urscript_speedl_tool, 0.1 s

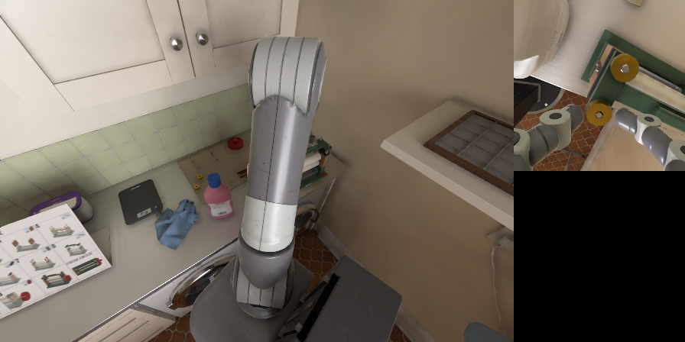R 162 631 617, 2 100 2, 57 -3 82, 32, tips 0 -29 176, 30 124 157, 0 27 178, -30 121 161. Base. Head -49 49. Camera 861, 0 76 65, 100 0 0

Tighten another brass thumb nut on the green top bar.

speedl(in_tool([0.000, 0.000, 0.000, -0.01, 0.05, -1.96]), a=5)
rq_move(201)
set_thumb([0.000, 0.000, 0.000])
set_index([0.000, 0.000, 0.000])
set_middle([0.000, 0.000, 0.000])
set_ring([0.000, 0.000, 0.000])
set_base([0.000, 0.000, 0.00])
set_head([0.00, 0.00])
